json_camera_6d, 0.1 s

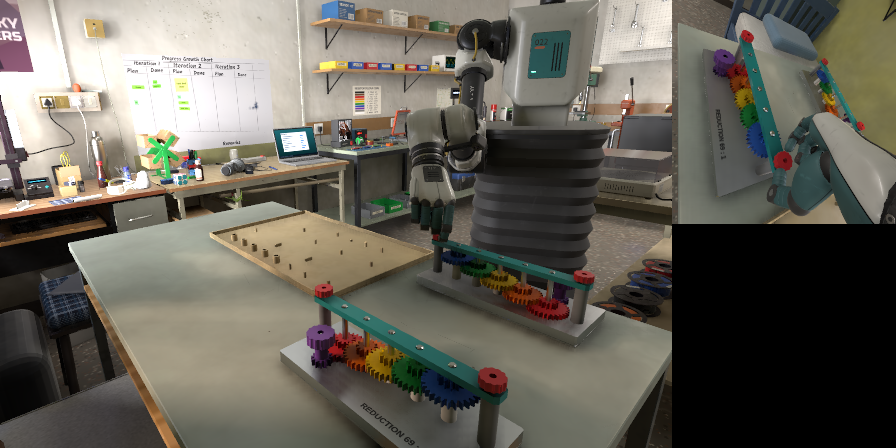R 191 28 750, 2 96 29, -4 29 -96, 14, tips 19 27 106, 17 68 109, 6 44 71, -10 41 63, -21 40 57. Base. Camera 1160, -3 -95 -30
{"arm": {"position": [0.191, 0.028, 0.750], "rotation": [0.999, -0.007, -0.040, -0.036, 0.294, -0.955], "gripper": 0.014, "thumb": [0.019, 0.027, 0.106], "index": [0.017, 0.068, 0.109], "middle": [0.006, 0.044, 0.071], "ring": [-0.010, 0.041, 0.063], "little": [-0.021, 0.040, 0.057]}, "base": [0.000, 0.000, 0.000]}

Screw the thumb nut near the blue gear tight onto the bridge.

{"arm": {"position": [0.191, 0.028, 0.750], "rotation": [0.999, -0.006, -0.041, -0.038, 0.294, -0.955], "gripper": 0.013, "thumb": [0.006, 0.028, 0.106], "index": [0.028, 0.066, 0.109], "middle": [0.006, 0.044, 0.071], "ring": [-0.010, 0.041, 0.064], "little": [-0.021, 0.040, 0.057]}, "base": [0.000, 0.000, 0.000]}
